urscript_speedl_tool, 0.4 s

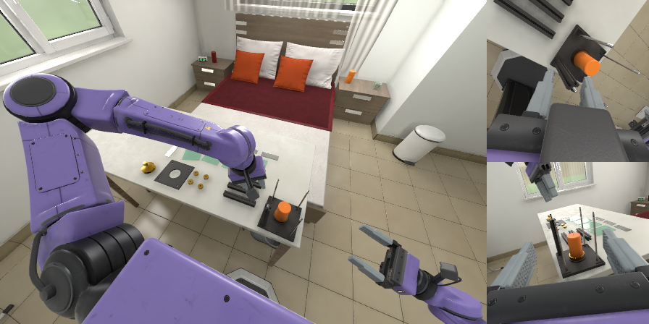R 330 506 115, -77 -4 63, 63 0 77, 94. L 37 456 277, 28 95 11, 96 -28 3, 40. Base. Camera 694, 0 77 63, 100 0 0

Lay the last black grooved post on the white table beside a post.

speedl(in_tool([0.000, 0.000, 0.000, 0.00, 0.00, 0.00]), a=5) # right
rq_move(0) # right
speedl(in_tool([-0.056, 0.046, 0.006, 0.14, 0.38, 0.58]), a=5) # left
rq_move(145) # left
set_base([0.000, 0.000, 0.000])
